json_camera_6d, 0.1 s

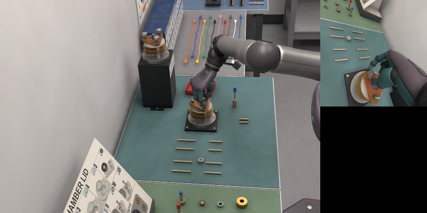R 174 -16 1763, 8 80 59, -78 42 -46, 8, tips 3 31 125, 26 63 126, 7 45 69, -10 42 62, -21 41 56. Base. Camera 1180, -8 -80 -60
{"arm": {"position": [0.174, -0.016, 1.763], "rotation": [0.619, 0.427, -0.659, -0.781, 0.422, -0.460], "gripper": 0.008, "thumb": [0.003, 0.031, 0.125], "index": [0.026, 0.063, 0.126], "middle": [0.007, 0.045, 0.069], "ring": [-0.010, 0.042, 0.062], "little": [-0.021, 0.041, 0.056]}, "base": [0.000, 0.000, 0.000]}

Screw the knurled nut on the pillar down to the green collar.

{"arm": {"position": [0.174, -0.016, 1.763], "rotation": [0.619, 0.427, -0.659, -0.781, 0.422, -0.460], "gripper": 0.004, "thumb": [0.001, 0.033, 0.125], "index": [0.030, 0.060, 0.126], "middle": [0.007, 0.045, 0.068], "ring": [-0.010, 0.042, 0.062], "little": [-0.021, 0.041, 0.056]}, "base": [0.000, 0.000, 0.000]}
